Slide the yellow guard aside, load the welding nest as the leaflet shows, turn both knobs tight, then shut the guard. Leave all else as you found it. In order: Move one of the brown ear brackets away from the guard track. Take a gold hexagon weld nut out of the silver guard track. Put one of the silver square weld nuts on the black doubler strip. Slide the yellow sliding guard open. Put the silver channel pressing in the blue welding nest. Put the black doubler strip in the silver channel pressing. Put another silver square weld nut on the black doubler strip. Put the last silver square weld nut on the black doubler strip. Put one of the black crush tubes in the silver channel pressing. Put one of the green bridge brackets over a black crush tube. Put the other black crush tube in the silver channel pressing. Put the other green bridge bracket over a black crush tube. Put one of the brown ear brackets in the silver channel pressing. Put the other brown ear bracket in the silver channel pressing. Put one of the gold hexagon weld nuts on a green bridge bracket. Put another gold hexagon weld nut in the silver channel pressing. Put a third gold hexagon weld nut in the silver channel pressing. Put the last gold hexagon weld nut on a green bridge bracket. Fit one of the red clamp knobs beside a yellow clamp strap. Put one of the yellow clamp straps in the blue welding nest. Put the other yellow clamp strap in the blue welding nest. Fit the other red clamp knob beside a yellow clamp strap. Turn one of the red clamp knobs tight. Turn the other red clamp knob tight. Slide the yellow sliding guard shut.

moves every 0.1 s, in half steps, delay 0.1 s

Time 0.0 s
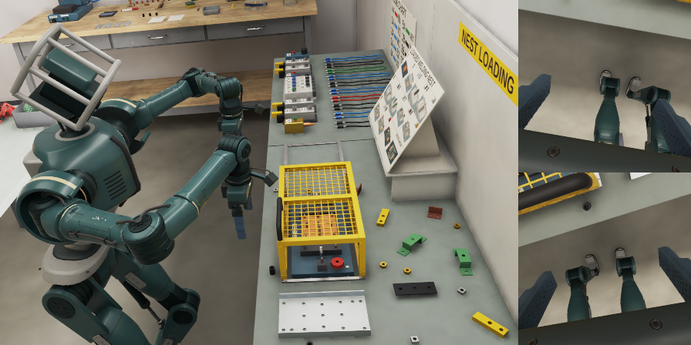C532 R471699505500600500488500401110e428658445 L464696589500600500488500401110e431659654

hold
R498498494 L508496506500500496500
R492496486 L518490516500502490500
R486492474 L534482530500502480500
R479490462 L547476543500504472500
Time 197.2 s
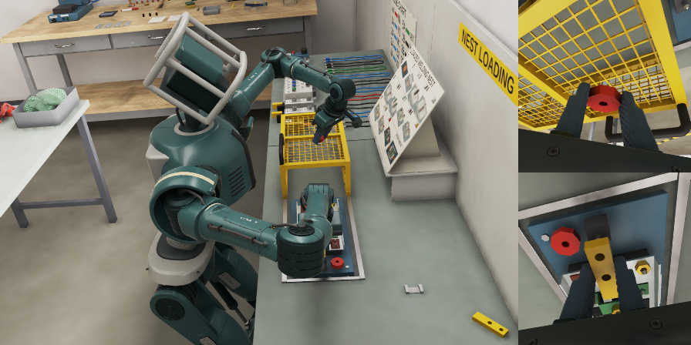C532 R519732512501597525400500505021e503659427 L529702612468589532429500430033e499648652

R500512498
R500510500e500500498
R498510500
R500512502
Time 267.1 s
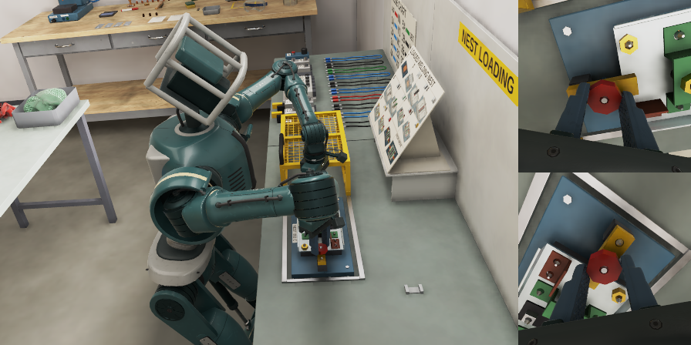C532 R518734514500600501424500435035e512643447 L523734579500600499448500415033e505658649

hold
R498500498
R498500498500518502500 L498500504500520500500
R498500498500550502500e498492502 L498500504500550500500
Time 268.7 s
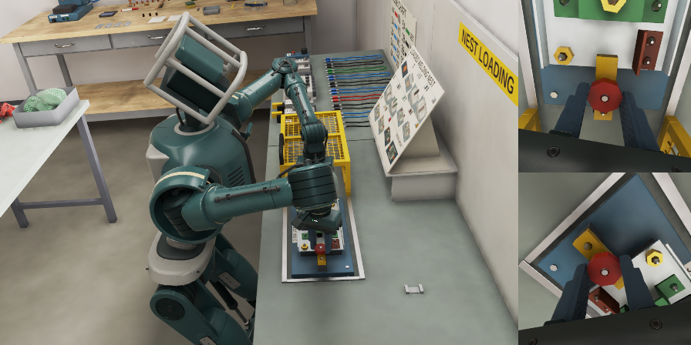C532 R519734513500600500414500551033e511639450 L522734579500600499402500522034e505656649

L498500500500526500500
L498500500500552500500
L498500500500564500500
L498500500500566500500
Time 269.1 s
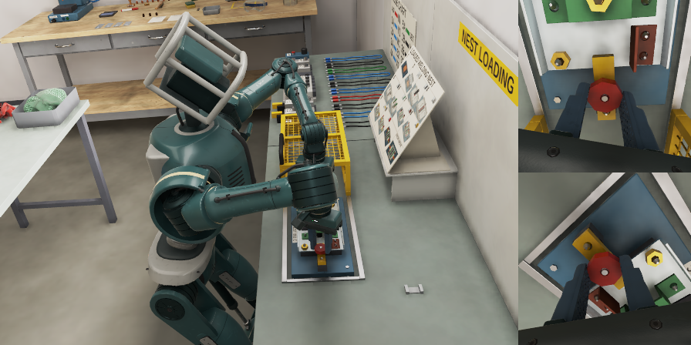C532 R519734513500600500414500551032e511639450 L522734579500600500408500538034e505656649

L498500500500568500500e500494498
L498500500500568500500
L498500500500568500500
L498500500500564500500
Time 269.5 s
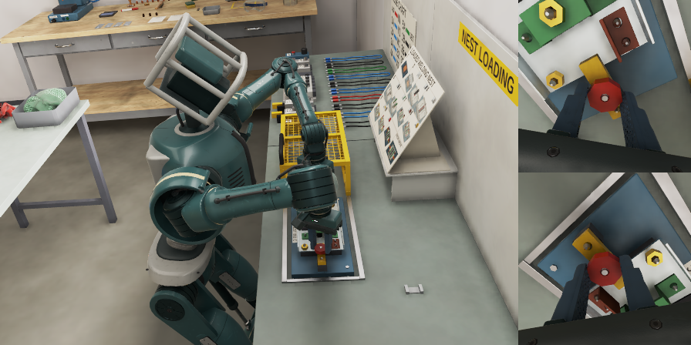C532 R519734513500600501414500551032e511640449 L522734579500600500433500575036e505656649

L498500500500542500500
hold
hold
hold
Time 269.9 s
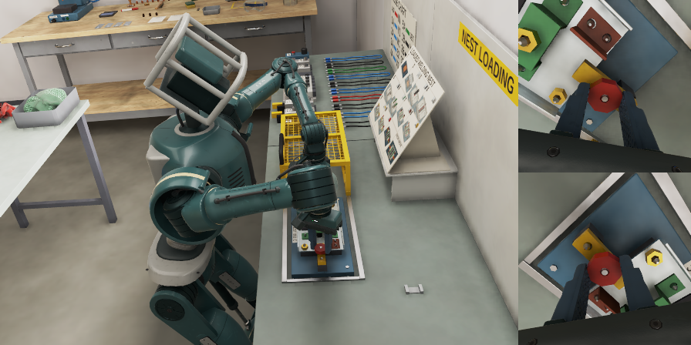C532 R519734513500600501414500552032e511640449 L522734579500600500459500591033e505656649

R496500500500512500500 L498500502500514500500
R496500500500524502500 L498500502500526500500
R496500500500534502500 L498500502500534500500e500494498
R496500500498536502500 L496498500500538500500
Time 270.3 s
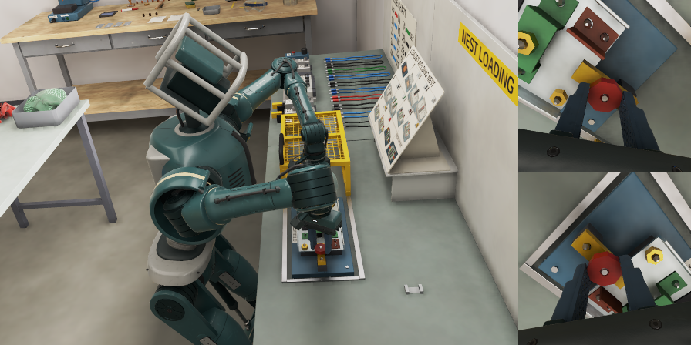C532 R519734513500600501418500557033e511640449 L522734579500600499465500594034e505656649

R496500500500536500500 L496498500500538500500
R498500500500534502500 L498500502500534500500
R498500500500524502500 L498500502502524500500
hold
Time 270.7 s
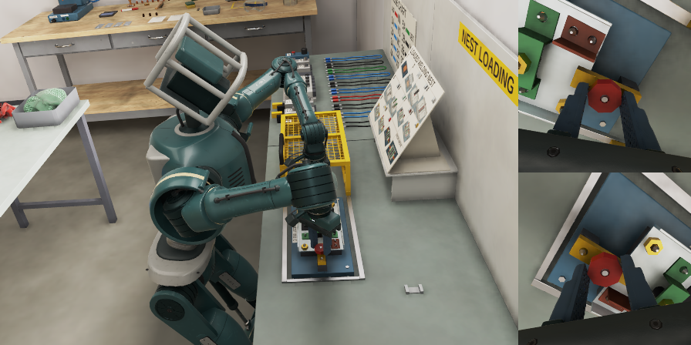C532 R518734513500600500433500574035e511639450 L522734579500600499487501599036e505655649

hold
R498500500500502500514 L500500502500502500514
R498500500500502500507 L500500502500502500507
hold
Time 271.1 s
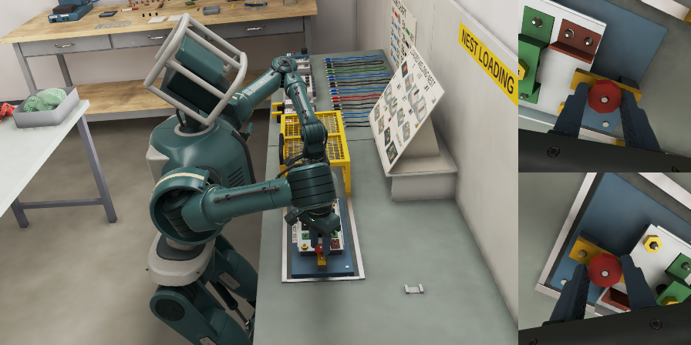C532 R518734513499600500436499577035e511639450 L522734579500600500492500600039e505655649

R502500500
R502498500 L502496500500500500467
R500484500 L502482500
R500468500 L502464502502500500487
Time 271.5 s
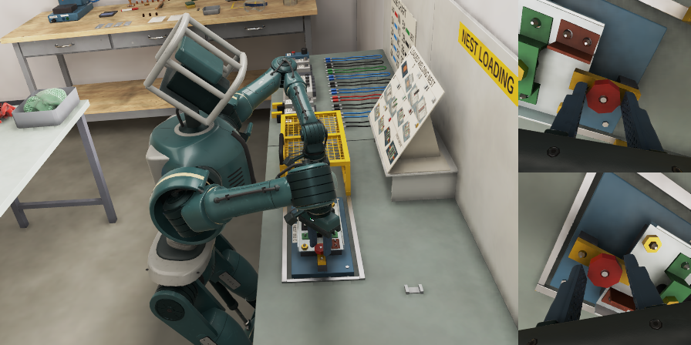C532 R518734513499600500437499577042e511639450 L522734579500600499492501600036e505655649

R500446498 L502434502
R498434494500500500506e474462482 L504410502500500498503
R492436482 L500416504
R491448468500500500511 L500428504500498502511e482472508
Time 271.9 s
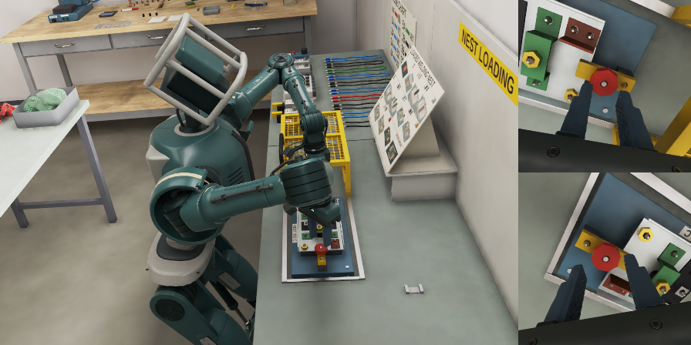C532 R518726513500600500437499577042e508634447 L522726580500600500492500600027e503652650

R485460448 L496442506500492506500
R481466436500500500508 L492456508500482508500
R481470432 L488470514500474512500
R481470434500500500509 L488478518500470514500
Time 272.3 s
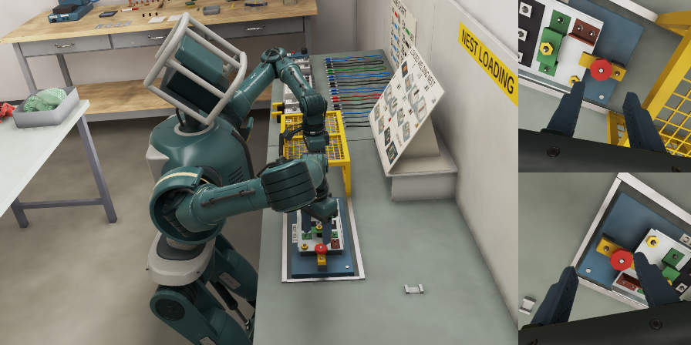C532 R515715503500600501437499577064e499629436 L521711581497600499486500599043e499648652

R481472434 L488484518500470516500
R481474432498500502508 L488484518500470516505
R481474430498500502500e431508443 L490484518500470514500
R479472430500500500509 L490482520502468514500
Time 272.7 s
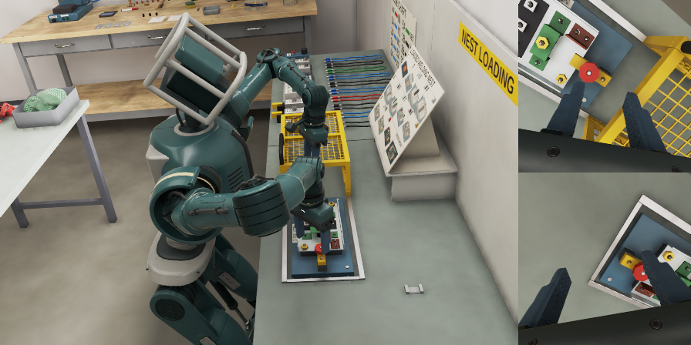C532 R512709489500600501437499577080e486630422 L519707584487599497465498594043e495649655

R479470430 L490482520500468516497
R481470430498500500508 L490482518500470516500
R481470432 L490484518500470514500e480502512
R479470434498500502509 L492482518500470514500
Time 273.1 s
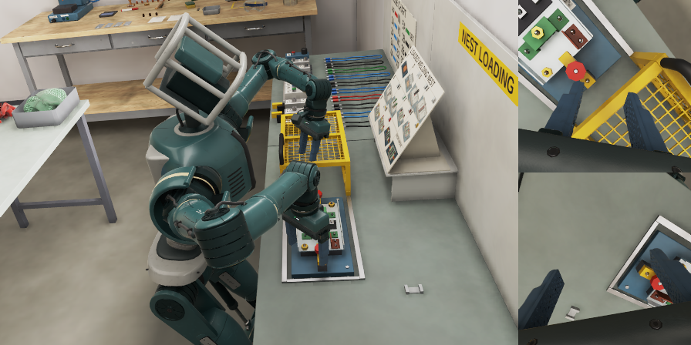C532 R508703474500600501437499577097e470635410 L517703588477597492446494584045e491651657

R477472434 L492482518500470514500
R479474434500500500504 L490484518500470516500
R485476444 L490484520500470516500
R489482458 L488486522500470514504
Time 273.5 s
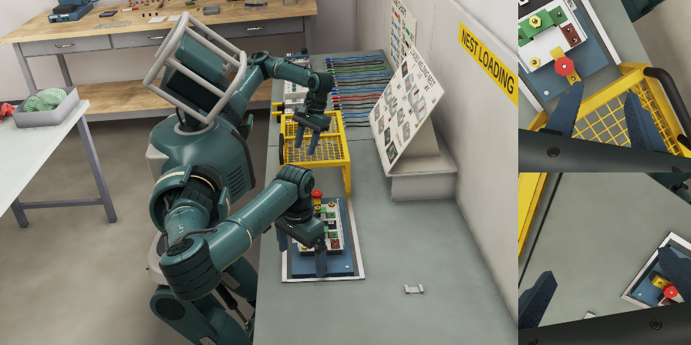C532 R503697460500600501436499577109e455644402 L515699592470594486430488570045e487652660

R494490478 L486490524502470514500
L484492526500470516500
L483496530500470516497
L481498534500470514500
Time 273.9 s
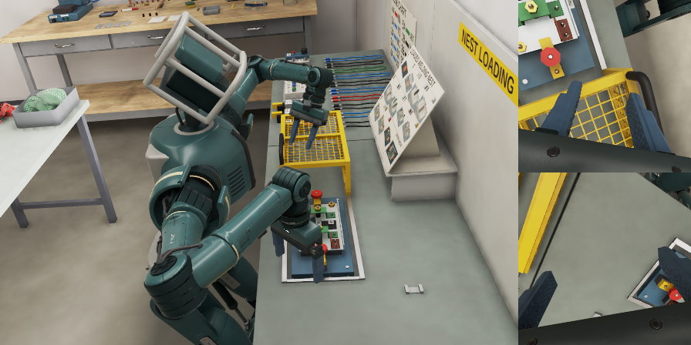C532 R502694454500600501436499577109e450649400 L512697597464591478418480553049e481656663

L479500536500470514500
L477502536500470514500
L477504538500470516500
L477504538500470516500
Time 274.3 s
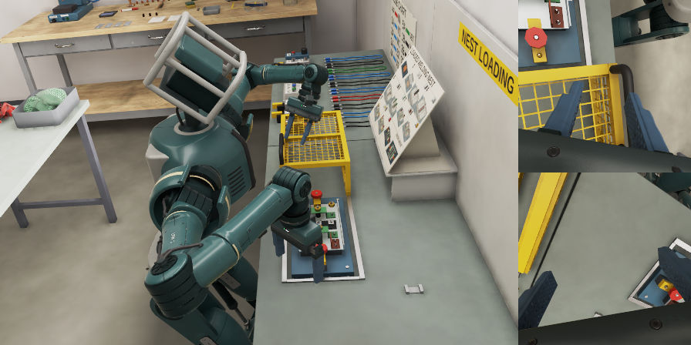C532 R502694454500600501436499577109e450649400 L508697603461587470411472537046e471664666

L479502538500470516500e454542505
Re500494502 L479502536502470514500
L483502530502476512500e466534499
L488502522500484508500
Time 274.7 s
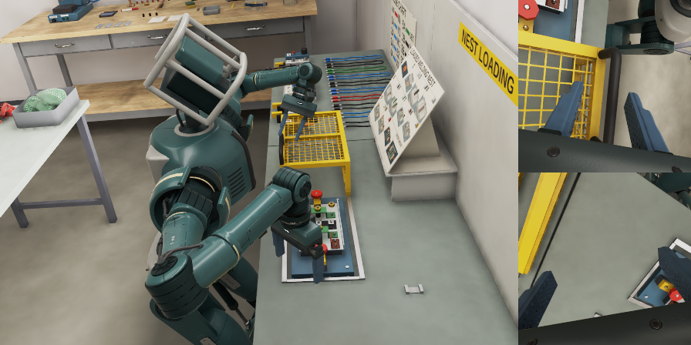C532 R502695455500600501437499577109e450649400 L503697612459582460409461514046e461672667

L494502510500492504500
L498500504
L500500500
L500500500500500500500
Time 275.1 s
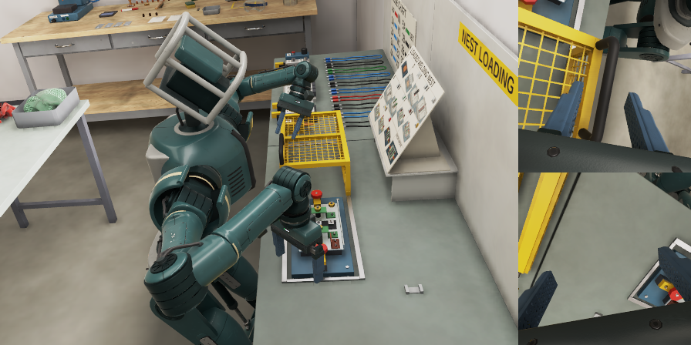C532 R502695455500600501437499577109e450648400 L501698615459580457410458507046e458675667

hold
hold
R502500500 L500502500
L502502500
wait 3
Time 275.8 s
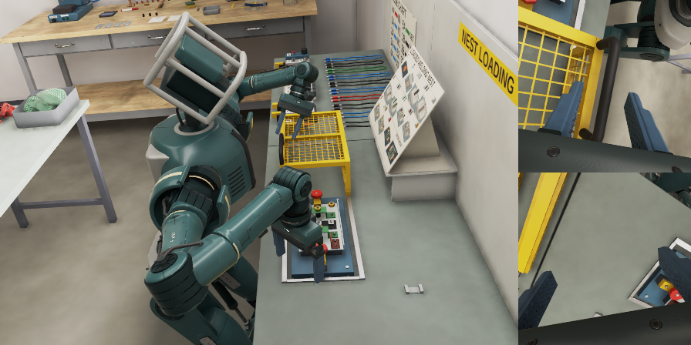C532 R502694455500600501437499577109e450648400 L501698614459580457410458507046e458675667

L492512492
L484522486
L478530482
L480532482e480500500
L484528484
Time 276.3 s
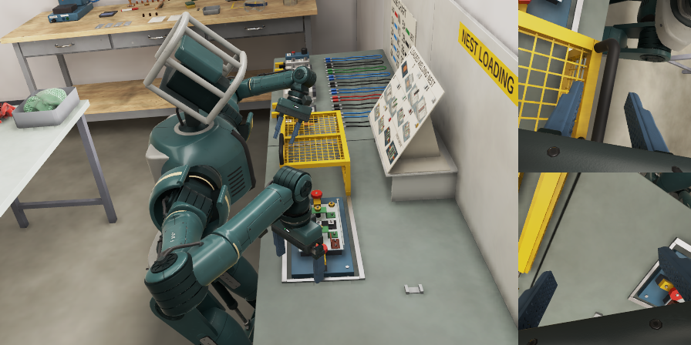C532 R502694455500600501437499577109e450648400 L499702612459580457410458507046e455676666

L488520490
R500500500 L494510494
L498504498
hold
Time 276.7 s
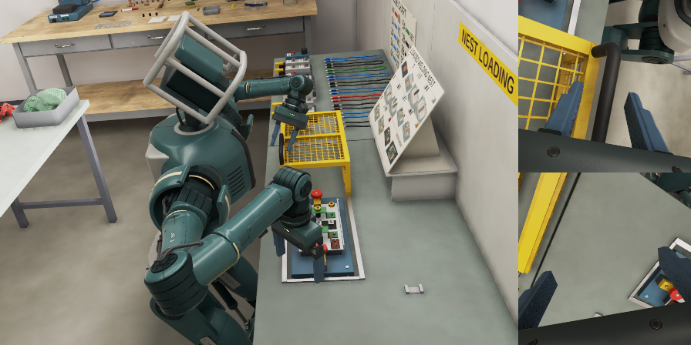C532 R502694455500600501437499577109e450648400 L496706610459580457410458507046e453676666

L500500500500500500460
L500500500500500500460
L500500500500500500460
hold
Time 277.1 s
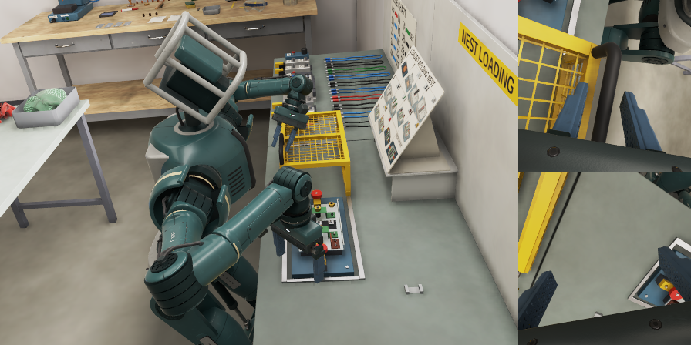C532 R502694455500600501437499577109e450648400 L496706609459580457410458507032e453676666

hold
hold
hold
hold
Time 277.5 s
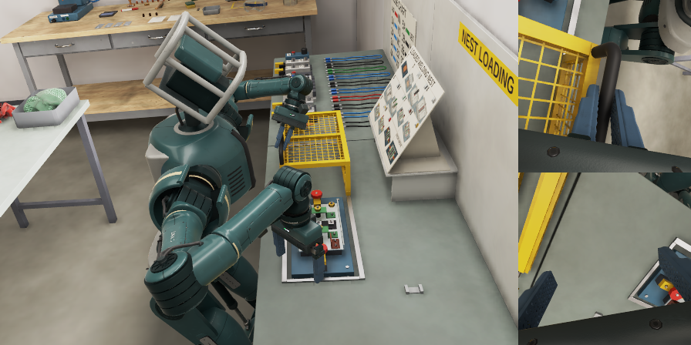C532 R502694455500600501437499577109e450648400 L496706609459581457410458506014e453676666

L500500492
L498500482
L497500466
L495500454
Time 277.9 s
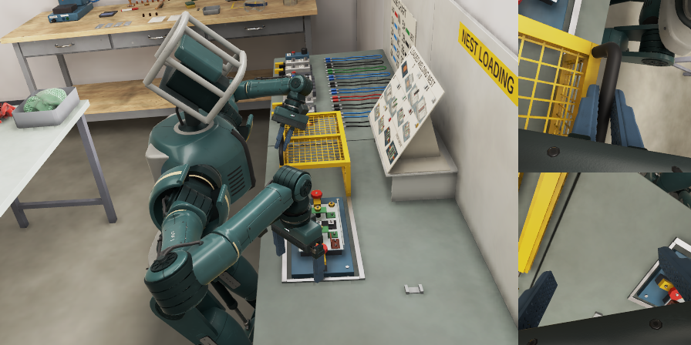C532 R502694455500600501436499577109e450648400 L496706608460581457410458505014e453676666

R500500498 L493500438
L493500426
L494500416
L494500410
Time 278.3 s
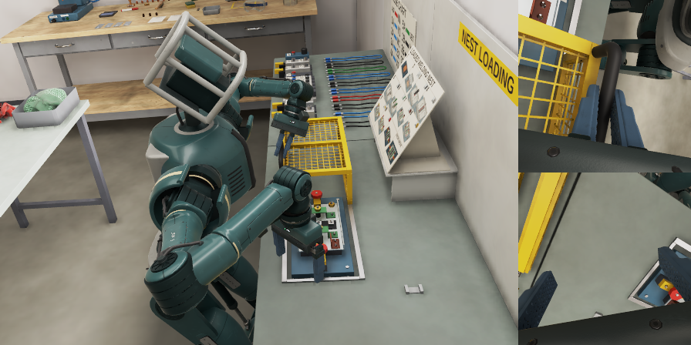C532 R502694455500600501436499577109e450648400 L495706597460581457409458505014e460671667

L494500408
L494500410
L494502410
L494500408
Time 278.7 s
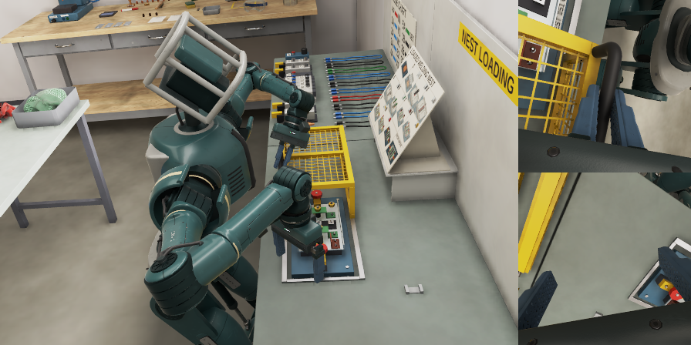C532 R502694455500600501437500577109e450648400 L494706576460581457410458505014e476662665

L494500408e599446448
L494498408
L494498410
L494498410e588456420
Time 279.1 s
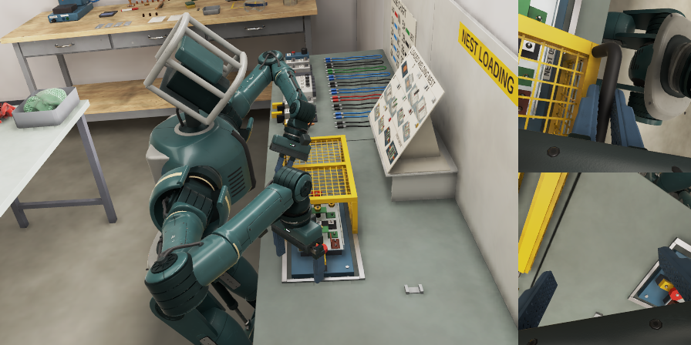C532 R502694455500600501437499577109e450648400 L493706557460581457410458505014e496651655

L496498408
L496498406
L494498404e566472401
L494496406
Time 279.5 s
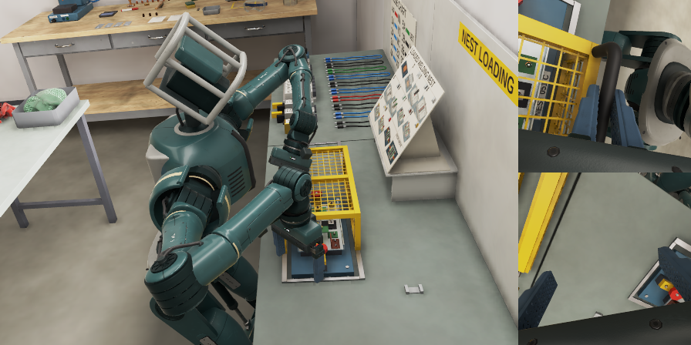C532 R502694455500600501436500577109e450648400 L492706538459581458410457505014e514642636

L494498416
L493498426e532486423
L493498442
L495496456
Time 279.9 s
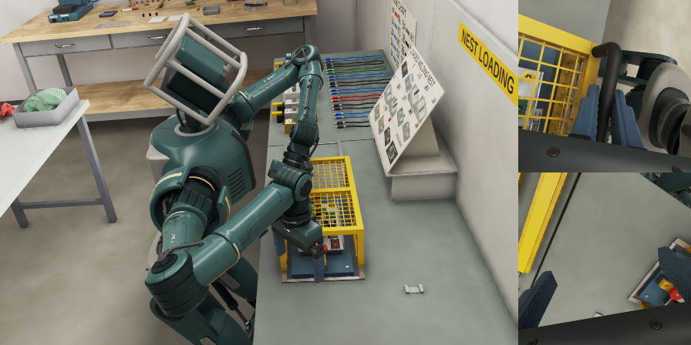C532 R502694454500600501437499577109e450648400 L491706522459581458410458505014e523638617

L495498468
L494498476
L494498484
L496498490
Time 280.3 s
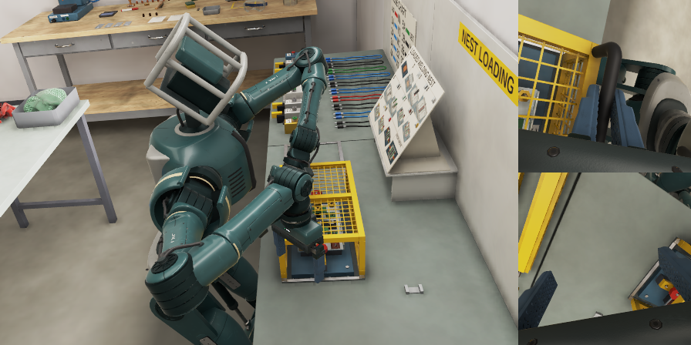C532 R502694454500600501436499577109e450648400 L491706515460581458410458505014e526636608

hold
hold
L496498498496502500532
hold
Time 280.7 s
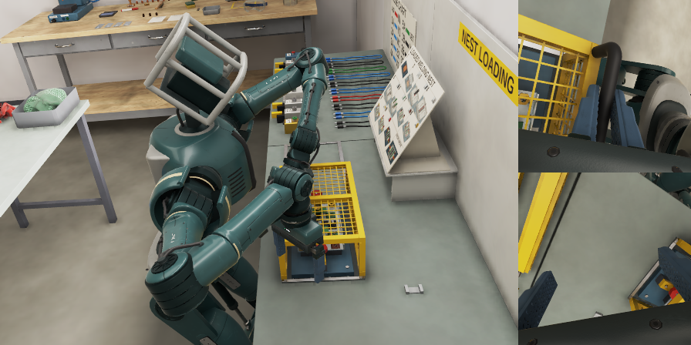C532 R502694455500600501436499577109e450648400 L491706514460581457410458505015e526636607

L498500502
hold
hold
hold
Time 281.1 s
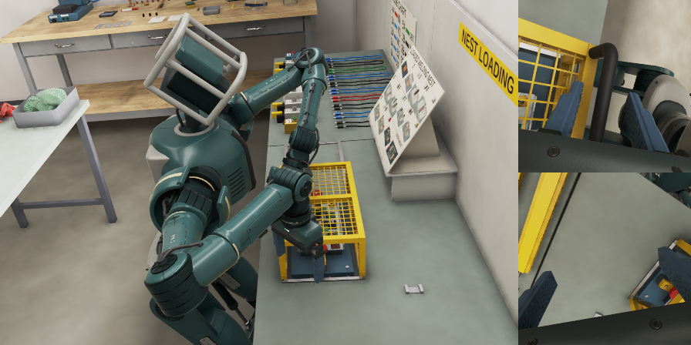C532 R502694454500600501437499577109e450648400 L490706514459580456410458507046e526637608

L502498502
L508486508
L514472514
L522456524e483490540
L527448537500500500511
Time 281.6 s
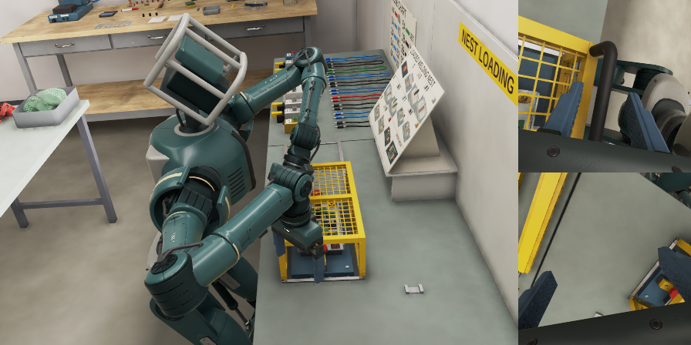C532 R502694454500600501437499577109e450648400 L492703516459580456410458507046e525637611

L525452550
L521462564502500500518
L517472572e463508575
L517476574500500500515
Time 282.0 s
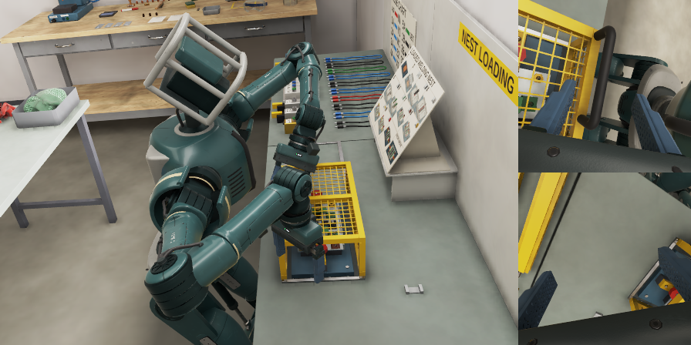C532 R502694454500600501437499577109e450648400 L496694524459580456410458507061e520637624

L515478574
L515476572500502500516e453516567
L515476572
L515476574502500502515
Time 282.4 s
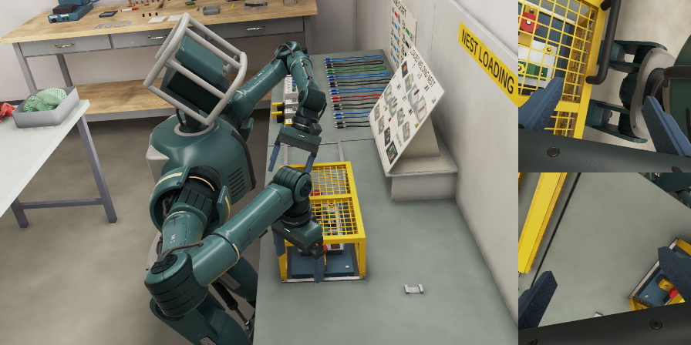C532 R502694454500600501437499577109e450649400 L499689539460580456409458506085e510640639

L517476574
L517476572502500500509
L515480560e459514535
L511484544
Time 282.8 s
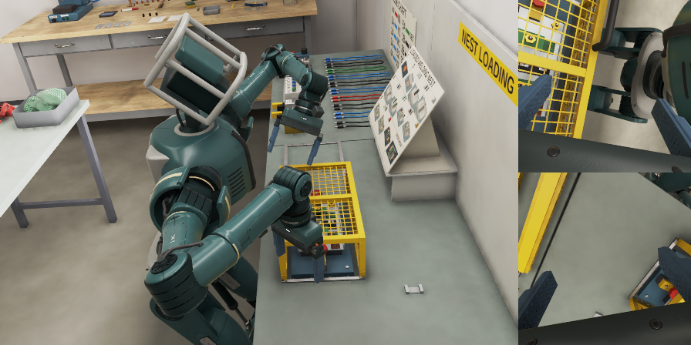C532 R502694454500600501437499577109e450649400 L503684555459580456410457506108e500645651

L506492522
hold
hold
hold
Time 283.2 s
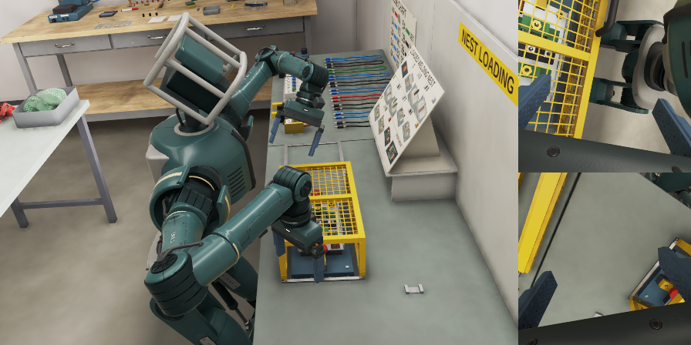C532 R502694454500600501437499577109e450648400 L504681562459580457410458506110e496647654

hold
hold
hold
hold
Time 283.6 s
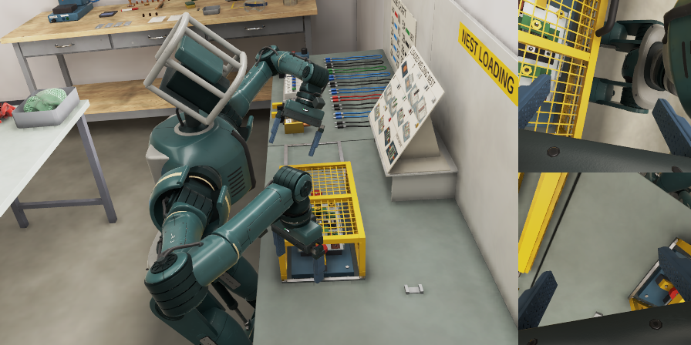C532 R502694454500600501437499577109e450648400 L504681562459581457410458506110e496647654

hold
hold
hold
hold
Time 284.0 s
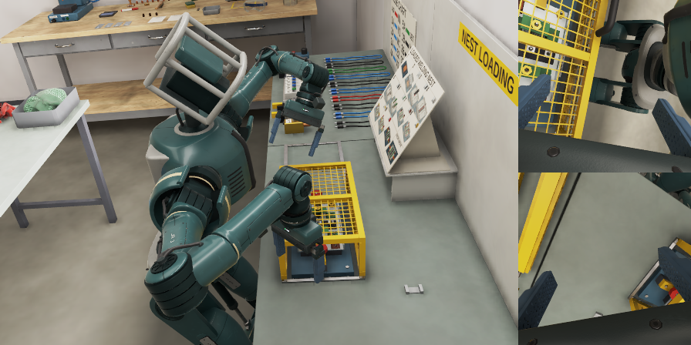C532 R502694454500600501437499577109e450648400 L504681562459581457410458506110e496647654

done
